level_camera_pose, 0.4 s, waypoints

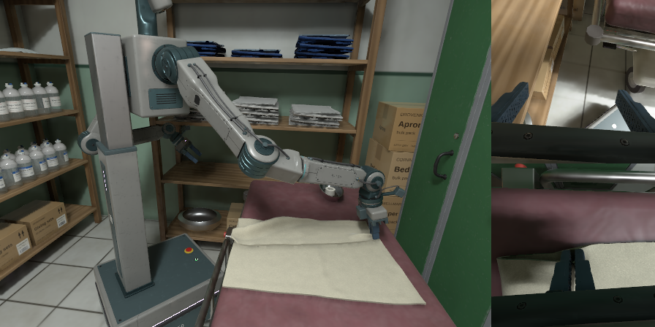R 444 504 763, 26 96 1, 0 1 -100, 5. L -253 447 1382, 73 68 -1, -1 0 -100, 110. Camera 1199, 1 33 95, 100 -2 0
R611626441526596501500501400005 L437612595573568499499500400110

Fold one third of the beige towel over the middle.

R612619437526596499496500400006
